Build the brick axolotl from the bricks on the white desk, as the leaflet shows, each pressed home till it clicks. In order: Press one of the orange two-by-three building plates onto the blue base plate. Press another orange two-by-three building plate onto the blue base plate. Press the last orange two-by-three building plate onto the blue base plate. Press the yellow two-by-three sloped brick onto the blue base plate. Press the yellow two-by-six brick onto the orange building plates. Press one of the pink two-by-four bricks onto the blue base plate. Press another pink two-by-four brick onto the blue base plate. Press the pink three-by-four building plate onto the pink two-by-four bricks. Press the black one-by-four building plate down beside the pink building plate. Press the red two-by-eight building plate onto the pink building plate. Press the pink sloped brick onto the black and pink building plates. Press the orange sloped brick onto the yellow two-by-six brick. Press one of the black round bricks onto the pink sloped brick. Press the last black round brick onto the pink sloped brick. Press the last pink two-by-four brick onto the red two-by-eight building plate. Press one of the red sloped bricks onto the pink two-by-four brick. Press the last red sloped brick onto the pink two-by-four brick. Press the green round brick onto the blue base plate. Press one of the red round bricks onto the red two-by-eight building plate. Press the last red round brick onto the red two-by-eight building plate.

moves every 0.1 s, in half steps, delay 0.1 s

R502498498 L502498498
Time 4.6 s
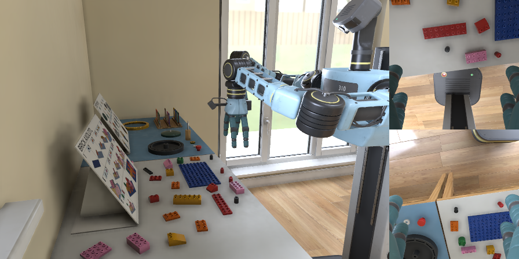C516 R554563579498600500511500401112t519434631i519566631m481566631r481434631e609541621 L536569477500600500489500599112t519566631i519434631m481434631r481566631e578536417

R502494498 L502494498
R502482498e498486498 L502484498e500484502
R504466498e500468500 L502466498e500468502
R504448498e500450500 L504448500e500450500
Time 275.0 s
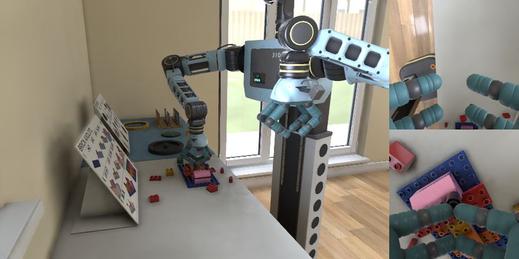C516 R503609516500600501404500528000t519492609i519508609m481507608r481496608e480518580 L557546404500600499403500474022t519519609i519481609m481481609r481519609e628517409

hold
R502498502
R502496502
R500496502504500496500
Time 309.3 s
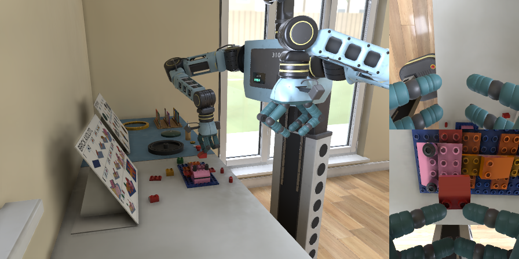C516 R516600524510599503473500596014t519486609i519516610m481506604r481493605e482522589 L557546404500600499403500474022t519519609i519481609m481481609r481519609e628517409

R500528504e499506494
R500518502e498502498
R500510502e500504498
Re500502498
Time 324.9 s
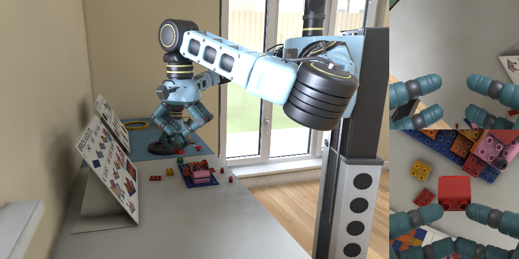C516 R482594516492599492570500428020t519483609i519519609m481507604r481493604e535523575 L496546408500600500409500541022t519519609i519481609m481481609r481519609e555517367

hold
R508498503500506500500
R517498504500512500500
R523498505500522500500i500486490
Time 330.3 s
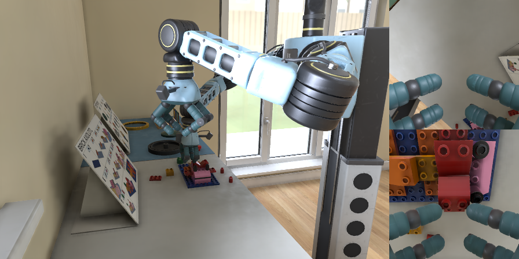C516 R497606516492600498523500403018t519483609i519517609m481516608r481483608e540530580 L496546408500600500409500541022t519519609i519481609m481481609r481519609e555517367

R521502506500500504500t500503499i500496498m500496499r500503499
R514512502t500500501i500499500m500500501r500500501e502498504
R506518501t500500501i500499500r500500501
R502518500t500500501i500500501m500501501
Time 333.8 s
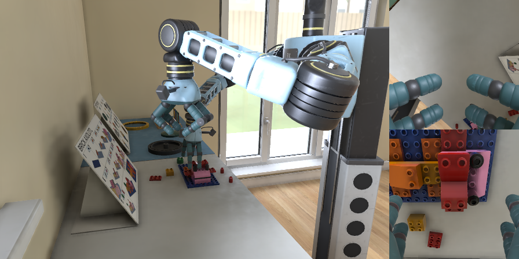C516 R499603517490599498523500403111t519437632i519564631m481564631r481436632e541528582 L496546408500600500409500541022t519519609i519481609m481481609r481519609e555517367

R498458532500470502500t500511500i500489500m500489500r500511500
R495468547500450502500t500510499i500490499m500490499r500510499
R490486557498430500500t500511500i500489500m500489500r500510500
R489498564498418500500t500511500i500489500m500489500r500510500
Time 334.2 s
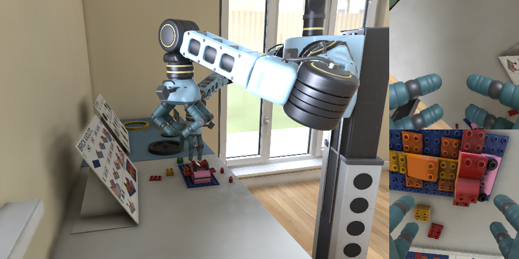C516 R498597523490599495546500411081t519452631i519549631m481549631r481451631e544524588 L496546408499600500409500541022t519519609i519481609m481481609r481519609e555517367

R487506562498410502500t500511500i500488500m500489500r500511500
R489508560498408502500t500505500i500496500m500496500r500510500
R488508556498408502500t500504500i500496500m500496500r500504500e516488520
R490508553498408502500t500501500i500499500m500500499r500500499
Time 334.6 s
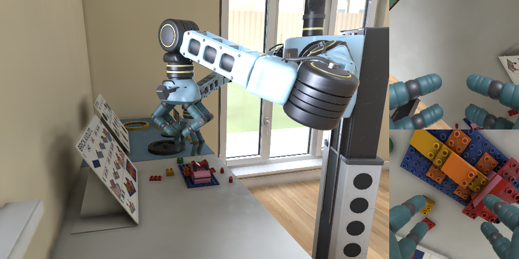C516 R496598533493599489584500446063t519461631i519540631m481541631r481461631e548522593 L496546408499600500409500541022t519519609i519481609m481481609r481519609e555517367

R490508551498408502500t500505499i500493499m500493499r500505499
R490508553498408502500t500501500i500497500m500497500r500502500
R488506552498408500500t500506499i500491499m500491499r500510499
R488506552498406500500t500499500i500501500m500500501r500500501
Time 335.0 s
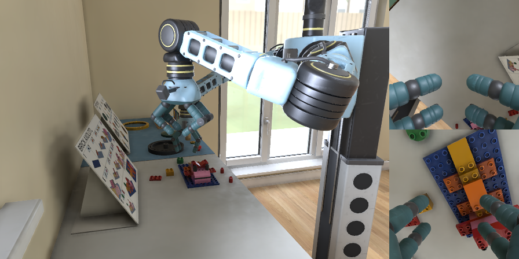C516 R494600542499599486600500495055t519465631i519535631m481536631r481464631e550521595 L496546408499600500409500541022t519519609i519481609m481481609r481519609e555517367

R486506552498406500500m500501500r500499500
R488508554498406500500
R488508556498408500500r500498500
R489510560500410500500
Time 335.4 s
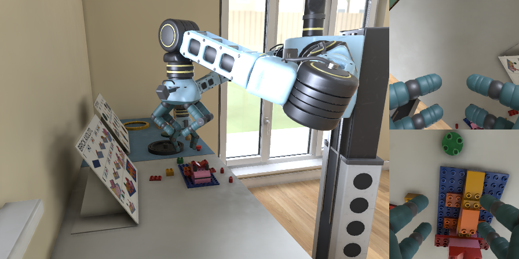C516 R491601551507599486588500547057t519464631i519537631m481537631r481464631e549522595 L496546408499600500409500541022t519519609i519481609m481481609r481519609e555517367

R489514560500416500500
R488522558500424500500
R493530545500446500500
R496536533500466500500
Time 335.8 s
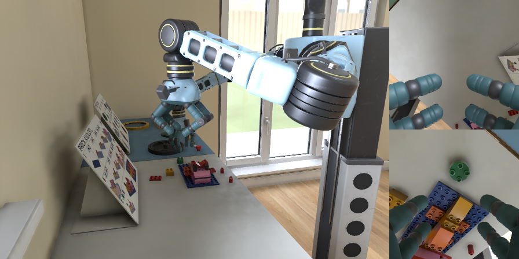C516 R488604561513599490560500580057t519464631i519537631m481537631r481463631e548523593 L496546408499600500409500541022t519519609i519481609m481481609r481519609e555517367

R500526520
R501514510500494502500
hold
hold
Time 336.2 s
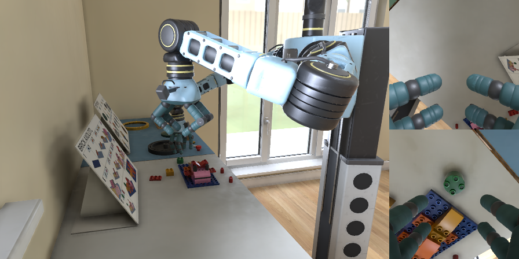C516 R488608563513599491554500584057t519464631i519537631m481537631r481463631e548525592 L496546408499600500409500541022t519519609i519481609m481481609r481519609e555517367

hold
R502504498500510500500
R500506496500520500500
R499510494500526500500
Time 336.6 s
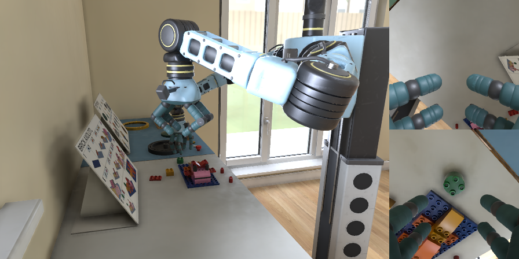C516 R488608563513599491558500582057t519464631i519537631m481537631r481463631e548525592 L496546408499600500409500541022t519519609i519481609m481481609r481519609e555517367

R499512494500528502500t500503500i500496500m500496500r500504500
R502518496500522502500t500504500i500494500m500494500r500505500
R502526498500514502500t500503500i500496500m500497500r500503500
R502534500500508500500t500503500i500495500m500495500r500505499e490510487
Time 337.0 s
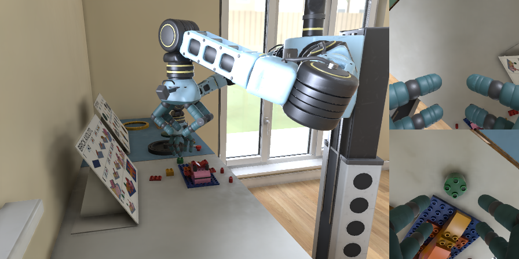C516 R488611562511599489568500573050t519467631i519533631m481533631r481467631e548526592 L496546408499600500409500541022t519519609i519481609m481481609r481519609e555517367

R502540500500506500500t500500501i500500501m500501500r500501500
R500538500i500501500m500501500r500499500
R502532498t500499500r500498500
R502522500r500499500
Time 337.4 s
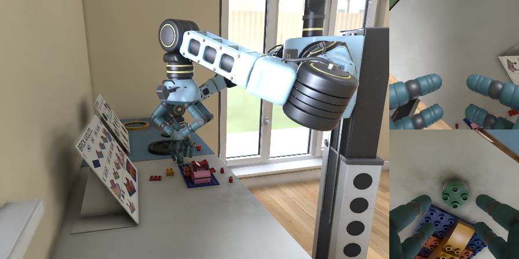C516 R488618562511599489570500572050t519467631i519533631m481533631r481467631e547529590 L496546408499600500409500541022t519519609i519481609m481481609r481519609e555517367

R504514500
R502508500
hold
hold
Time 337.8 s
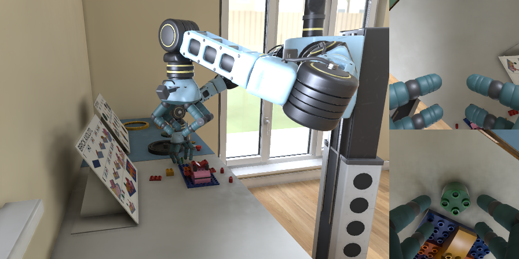C516 R488620562511599489570500572050t519467631i519533631m481533631r481467631e547530589 L496546408499600500409500541022t519519609i519481609m481481609r481519609e555517367

Rt500506500i500494500m500494500r500506500
Rt500512500i500488500m500488500r500512500
Rt500512500i500488500m500488500r500512500
Rt500511500i500489500m500489500r500511500
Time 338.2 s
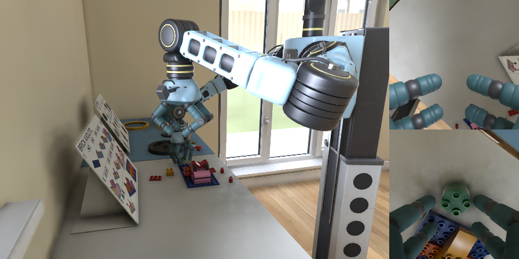C516 R488620562511599489570500572032t519477631i519525631m481524631r481476631e547530589 L496546408499600500409500541022t519519609i519481609m481481609r481519609e555517367

Rt500503499i500495499m500495499r500505499
Rt500505498i500490497m500492497r500508497
Rm500493497r500507497
Rt500508498i500489497m500493498r500507498
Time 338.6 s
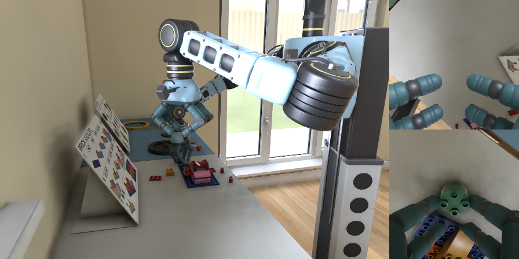C516 R488620562511599489570500572027t519479631i519522631m481516629r481484629e547530589 L496546408499600500409500541022t519519609i519481609m481481609r481519609e555517367

hold
R502498502
hold
R502494502
R502488500
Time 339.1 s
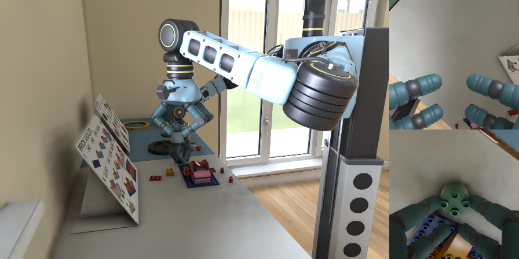C516 R488620562511599489570500572027t519479631i519522631m481512628r481488628e547530589 L496546408499600500409500541022t519519609i519481609m481481609r481519609e555517367

R502476500
R502468500
R504460502
R504458502
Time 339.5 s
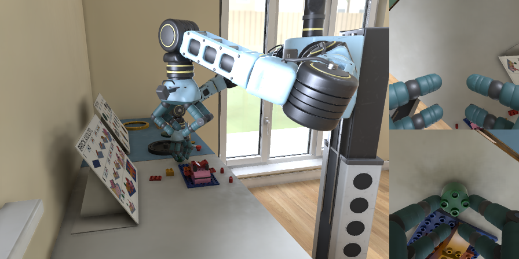C516 R488616562511599489570501572027t519479631i519522631m481512628r481489628e547527591 L496546408500600500409500541022t519519609i519481609m481481609r481519609e555517367

R504468502
hold
hold
hold
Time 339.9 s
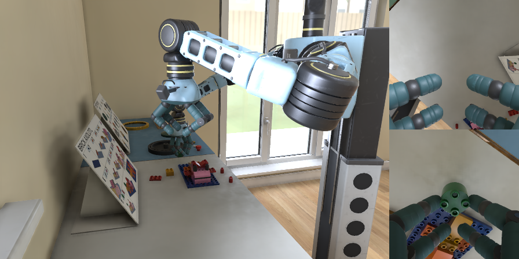C516 R488611562511599489570501572027t519479631i519522631m481512628r481489628e548526592 L496546408499600500409500541022t519519609i519481609m481481609r481519609e555517367

hold
R512484499500498500500
R524468497500496500500
R548452497500490500500
R570446494500484500500
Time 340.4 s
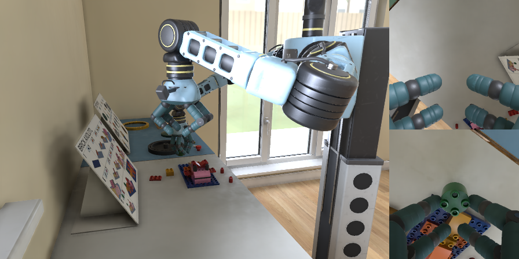C516 R490608562511599489569501572027t519479631i519522631m481512628r481489628e551523595 L496546408500600500409500541022t519519609i519481609m481481609r481519609e555517367

R586440480500476498500
R595438467500472498500
R592440463500474498500
R585450468500478498500
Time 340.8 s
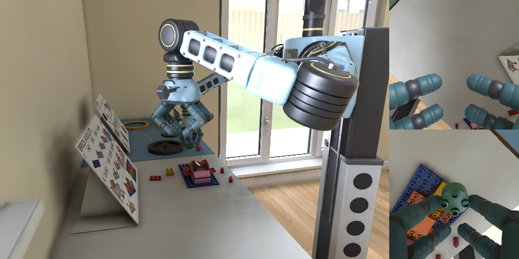C516 R503599558511599491559501581027t519479631i519522631m481512628r481489628e559519603 L497546408500600500409500541022t519519609i519481609m481481609r481519609e555517367

R564476479
R543506489500492496500
R524540495
R512564499
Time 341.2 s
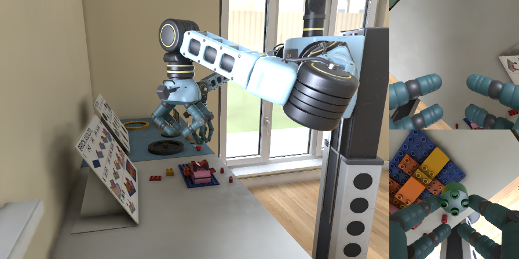C516 R513596555513599492552500585027t519479631i519522631m481512628r481489628e563518605 L497546408499600500409500541022t519519609i519481609m481481609r481519609e555517367

R506578499
R504580500e484526486
R504572500e484522486
R504558502e487516487
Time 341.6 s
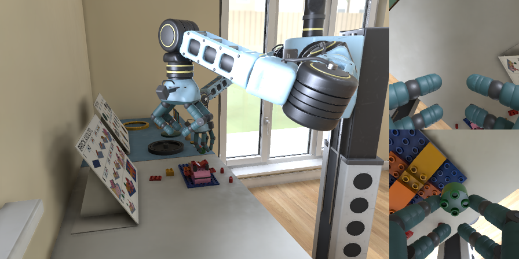C516 R514608555514599492552499585026t519479631i519522631m481512628r481489628e560523603 L496546408499600500409500541022t519519609i519481609m481481609r481519609e555517367

R504544502
R502530502
R502518502
hold
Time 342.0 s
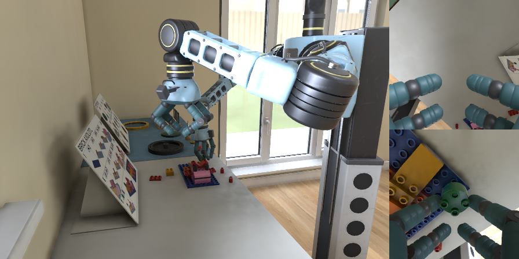C516 R514616555514599492552499585026t519479631i519522631m481512628r481489628e559524601 L496546408499600500409500541022t519519609i519481609m481481609r481519609e555517367

hold
hold
R502500498i500486495m500498499r500502499
R500504496t500510497i500482494m500494498r500506498
R502508496
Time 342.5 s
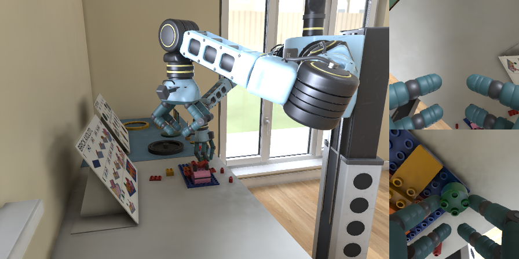C516 R514616555514599492552500585026t519479631i519522631m481510627r481490628e559525601 L496546408499600500409500541022t519519609i519481609m481481609r481519609e555517367

R502510496t500511497i500481494m500495498r500505498
R506508497
R506504499
R506502501
